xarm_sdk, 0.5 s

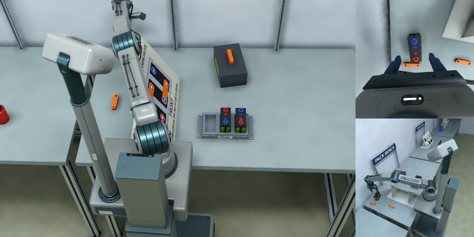R 732 221 137, 0 0 -100, -96 -29 0, 76. Base. Camera -894 -258 1660, 61 10 -79, 10 -99 -5
arm.set_servo_cartesian([732.5, 220.6, 136.7, 179.9, -0.2, -73.3])
arm.set_gripper_position(585)
base.move(0.0, 0.0, 0.0)

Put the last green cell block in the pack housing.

arm.set_servo_cartesian([731.0, 220.6, 96.8, 179.9, -0.2, -73.3])
arm.set_gripper_position(462)
